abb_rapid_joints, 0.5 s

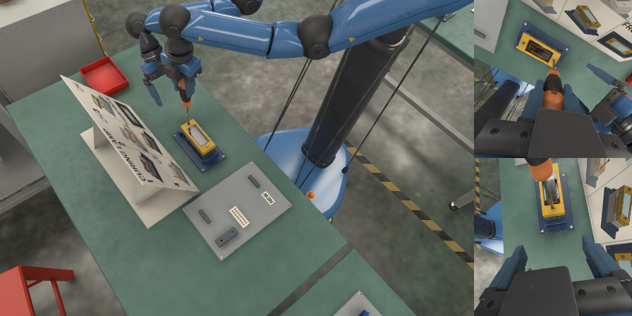R joints 26 21 67 32 -103 -112, 511 -294 953, 0 57 -82, 100 0 0, 92. L joints -44 46 52 0 -99 60, 519 -202 1073, 0 1 -100, 29 -96 -1, 31. Torso joints 845. Base. Camera 844 347 1824, -35 -34 -88, -76 65 5
T_ROB_R: MoveAbsJ [25.5,20.8,67.3,32.0,-102.8,-112.2], vmax, fine, tool0;
T_ROB_R: g_MoveTo 91.6;
T_ROB_L: MoveAbsJ [-43.7,46.4,52.1,-0.3,-98.9,60.5], vmax, fine, tool0;
T_ROB_L: g_MoveTo 30.9;
Set_torso [845.0];
Set_base [0.0,0.0,0.0];

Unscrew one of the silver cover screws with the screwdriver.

T_ROB_R: MoveAbsJ [25.5,21.0,66.9,32.0,-102.7,-112.2], vmax, fine, tool0;
T_ROB_L: MoveAbsJ [-43.4,46.0,51.9,0.2,-98.2,91.0], vmax, fine, tool0;
T_ROB_L: g_MoveTo 0.5;
Set_base [0.1,-0.1,0.0];
